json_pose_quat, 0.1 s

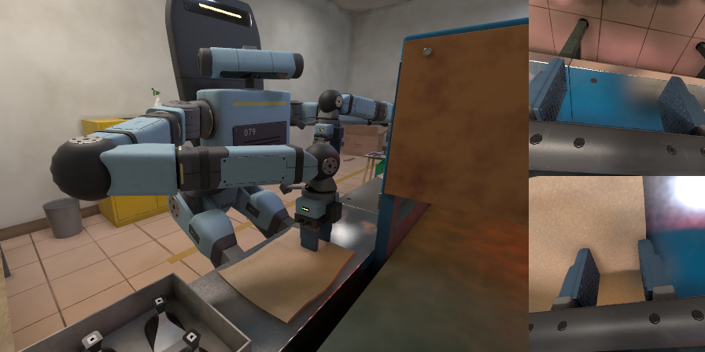R 536 -259 766, 1 0 -100, -2 100 0, 42. L 361 80 879, 0 0 -100, 0 100 0, 94. Camera 794 -700 1060, -65 70 -29, 73 68 -1
{"right": {"position": [0.536, -0.259, 0.766], "rotation": [0.003, -0.009, 1.000, -0.002], "gripper": 0.042}, "left": {"position": [0.361, 0.080, 0.879], "rotation": [0.001, 0.000, 1.000, 0.000], "gripper": 0.094}}

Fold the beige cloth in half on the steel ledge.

{"right": {"position": [0.536, -0.259, 0.764], "gripper": 0.032}, "left": {"position": [0.360, 0.080, 0.879]}}
